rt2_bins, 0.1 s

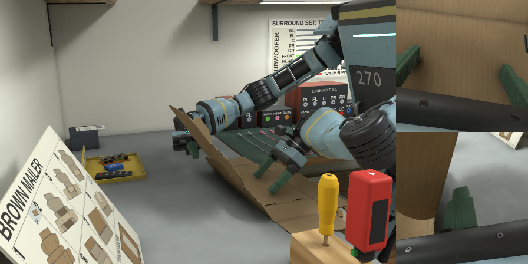R 567 -193 911, 8 98 -18, 99 -9 -5, 0. L 388 -94 838, 69 -6 -72, -8 -100 0, 110. Base. Camera 819 807 1230, -25 -94 -24, -96 26 -3

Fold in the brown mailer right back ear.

0 127 120 124 124 125 131 255 128 128 128 128 128 128 0 128 128 128
